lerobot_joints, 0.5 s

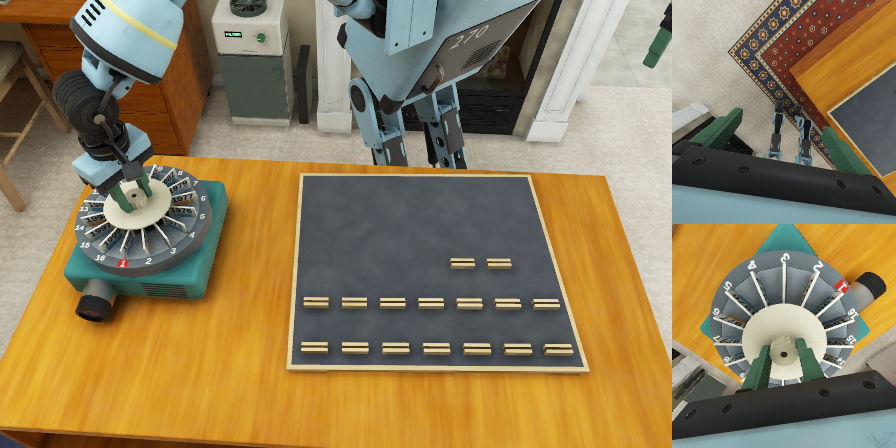R joints 25 131 -87 80 -5 52 74, 70 -778 146, 0 1 -100, 35 -94 -1, 35. L joints 125 37 -74 113 108 -107 81, 407 145 284, 0 0 -100, 0 -100 0, 110. Torso joints 436. Base. Camera 736 -804 818, -50 34 -80, 56 83 0
{"right_j1.pos": 25.2, "right_j2.pos": 130.7, "right_j3.pos": -87.3, "right_j4.pos": 79.9, "right_j5.pos": -4.8, "right_j6.pos": 51.6, "right_j7.pos": 74.2, "right_grip.pos": 31, "left_j1.pos": 124.9, "left_j2.pos": 36.8, "left_j3.pos": -74.3, "left_j4.pos": 113.4, "left_j5.pos": 108.1, "left_j6.pos": -106.5, "left_j7.pos": 80.6, "left_grip.pos": 100, "t1.pos": 436.0, "forward.pos": 0.0, "left.pos": 0.0, "turn_left.pos": 0.0}

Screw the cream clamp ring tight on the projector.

{"right_j1.pos": 13.6, "right_j2.pos": 131.1, "right_j3.pos": -88.2, "right_j4.pos": 80.2, "right_j5.pos": 11.1, "right_j6.pos": 51.8, "right_j7.pos": 108.8, "right_grip.pos": 29, "left_j1.pos": 124.9, "left_j2.pos": 36.8, "left_j3.pos": -74.3, "left_j4.pos": 113.4, "left_j5.pos": 108.1, "left_j6.pos": -106.5, "left_j7.pos": 80.6, "left_grip.pos": 100, "t1.pos": 436.0, "forward.pos": -0.1, "left.pos": -0.2, "turn_left.pos": 0.0}
